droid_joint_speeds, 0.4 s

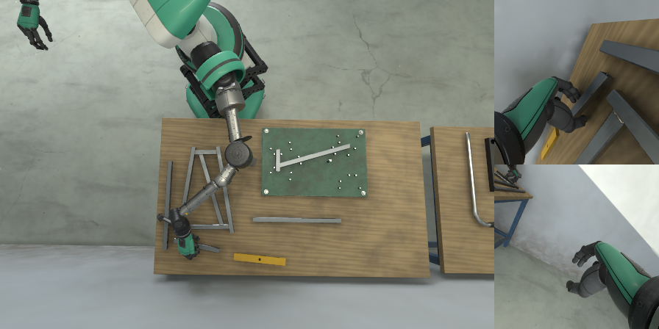R joints 95 80 -68 86 134 -59 -54, 584 -359 166, 27 32 -91, 58 70 42, 40, tips 15 19 124, 24 74 125, 6 74 125, -10 40 66, -21 39 59. L joints 106 74 -100 68 48 -66 40, 552 681 17, -25 36 -90, -75 -66 -5, 35, tips 15 -21 124, 24 -72 125, 6 -72 125, -10 -40 66, -21 -39 59. Torso joints 150. Base. Camera 257 636 1200, -7 -10 -99, -83 56 0

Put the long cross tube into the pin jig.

[0.00, 0.00, 0.00, 0.00, 0.00, 0.00, 0.00, 0.58, 0.000, 0.000, 0.000, 0.000, 0.000, 0.000, 0.000, 0.000, 0.000, 0.000, 0.000, 0.000, 0.000, 0.000, 0.000, 0.00, 0.00, 0.00, 0.00, 0.00, 0.00, 0.00, 0.87, 0.000, -0.031, 0.000, -0.001, 0.032, 0.000, 0.000, 0.029, 0.000, 0.000, 0.000, 0.000, 0.000, 0.000, 0.000, 0.000, 0.000, 0.000, 0.000]
